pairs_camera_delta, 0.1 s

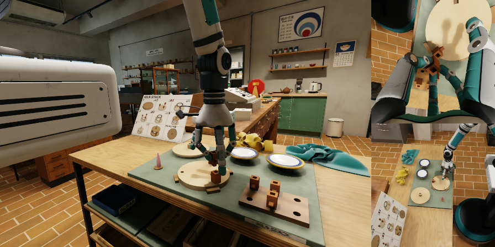R 82 90 493, 4 98 22, 94 -11 33, 21, tips 0 -17 146, 90 -29 145, 11 16 146, -11 16 146, -89 -29 145. Base. Camera 325, -4 -97 -22

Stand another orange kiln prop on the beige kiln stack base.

position x=-15 y=-3 z=+12 rotation rx=+0.0 ry=-9.5 rz=-2.1 grip=-15 thumb thumb_x=+0 thumb_y=+14 thumb_z=-8 index index_x=+0 index_y=+0 index_z=+0 middle middle_x=-5 middle_y=-12 middle_z=-6 ring ring_x=+5 ring_y=-11 ring_z=-6 little little_x=+0 little_y=+0 little_z=+0 | base forward=+0 left=+0 turn_left=+0.0
